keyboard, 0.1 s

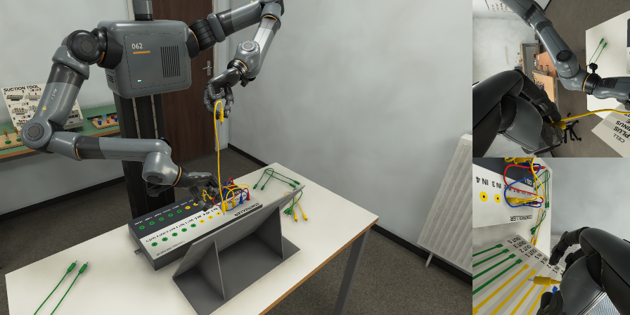R -52 546 729, 67 67 -33, 44 0 90, 24, tips 17 18 108, 26 74 109, 6 44 74, -13 40 67. L -41 270 790, 12 67 -73, 99 -1 15, 5, tips 17 -34 124, 24 -55 125, 6 -56 125, -13 -41 59. Base. Camera 763, 1 46 89, 100 -2 0

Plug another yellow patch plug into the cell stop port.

R> a11 f1 w6 L> x5
